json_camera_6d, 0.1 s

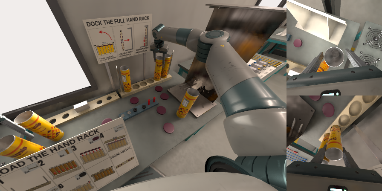R 141 -299 835, 16 38 91, -90 -33 30, 62. L -517 208 382, 29 76 57, -51 63 -58, 96. Base. Camera 624, 0 -68 -73
{"right": {"position": [0.141, -0.299, 0.835], "rotation": [-0.409, 0.866, -0.287, -0.898, -0.327, 0.295], "gripper": 0.062}, "left": {"position": [-0.517, 0.208, 0.382], "rotation": [0.810, 0.120, -0.573, -0.507, 0.634, -0.584], "gripper": 0.096}, "base": [0.000, 0.000, 0.000]}

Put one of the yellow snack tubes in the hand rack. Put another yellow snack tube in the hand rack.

{"right": {"position": [0.141, -0.299, 0.836], "rotation": [-0.409, 0.866, -0.288, -0.898, -0.326, 0.296], "gripper": 0.052}, "left": {"position": [-0.517, 0.208, 0.382], "rotation": [0.810, 0.120, -0.573, -0.507, 0.634, -0.584], "gripper": 0.056}, "base": [0.000, 0.000, 0.000]}
